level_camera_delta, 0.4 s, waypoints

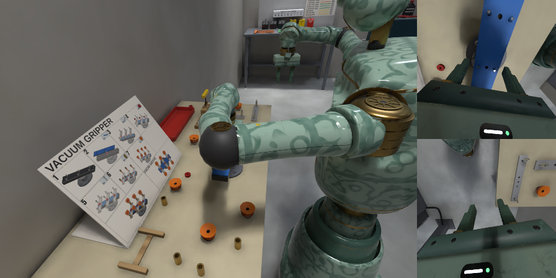R 342 384 1054, 0 100 0, -100 0 4, 48. L 33 484 644, 1 100 2, 97 0 -26, 74. Base. Camera 566, -4 55 83, 100 7 0

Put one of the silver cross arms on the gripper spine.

R454536507501510500500 L499440476 B500500500
